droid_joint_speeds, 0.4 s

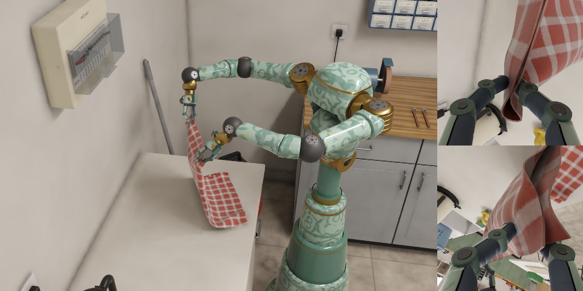R joints 58 76 -50 81 -71 75 -4, 421 -366 1223, 36 47 -81, -92 3 -39, 0, tips 0 0 96, 0 9 99. L joints 84 0 -79 64 61 -62 35, 521 -132 1223, 49 -37 -79, -69 39 -61, 0, tips 0 6 99, 0 -5 99. Torso joints 599. Camera 1179 923 2169, -46 -67 -58, -82 57 -1

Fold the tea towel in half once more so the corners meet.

[-0.12, -0.45, -0.04, -0.74, -0.11, -0.26, -0.61, 1.00, 0.000, 0.000, 0.000, 0.000, 0.000, 0.000, -0.40, -0.29, -0.13, -0.72, -0.66, 1.01, 0.01, 1.00, 0.000, 0.000, 0.000, 0.000, 0.000, 0.000, 0.000]
